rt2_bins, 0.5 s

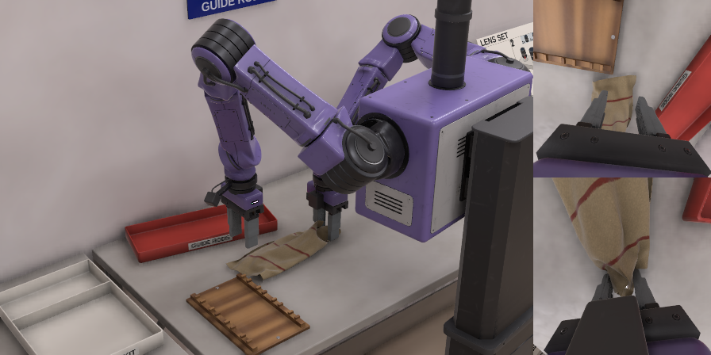R 361 -20 816, 0 0 -100, 99 -10 0, 38. L 402 212 887, 1 -1 -100, 99 -13 1, 50. Base. Camera -719 1210 1815, 64 -61 -46, -70 -71 -2

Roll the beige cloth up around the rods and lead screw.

0 128 126 128 127 128 130 176 126 127 128 128 128 129 118 128 128 128
